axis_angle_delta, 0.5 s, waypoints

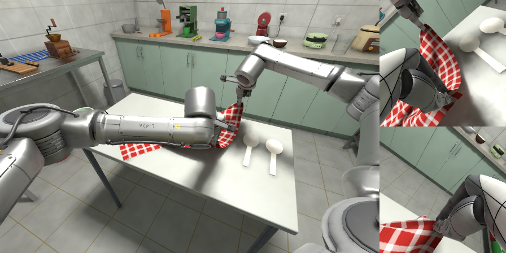R 674 -499 133, 6 -6 -100, 71 -70 9, 0, tips 17 41 134, 18 56 136, 7 48 68, -11 47 60. L 503 -275 117, 1 0 -100, -64 77 0, 0, tips 17 -43 134, 18 -57 136, 7 -49 68, -11 -47 61. Head -21 39. Camera 136 -35 534, 72 -28 -63, -36 -93 0

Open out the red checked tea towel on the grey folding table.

right position: -0.2 0.7 8.4; rotation: -0.67 -0.74 -0.02 2.7; gripper: 0.1; thumb: 0.6 4.3 -2.5; index: 1.0 -4.3 -2.8; middle: 0.0 0.0 0.0; ring: -0.1 -0.1 0.1
left position: -2.6 0.4 9.2; rotation: -0.69 -0.53 0.50 4.7; thumb: 0.6 -4.3 -2.5; index: 0.9 4.3 -2.8; middle: 0.0 0.1 0.0; ring: 0.0 0.0 -0.1
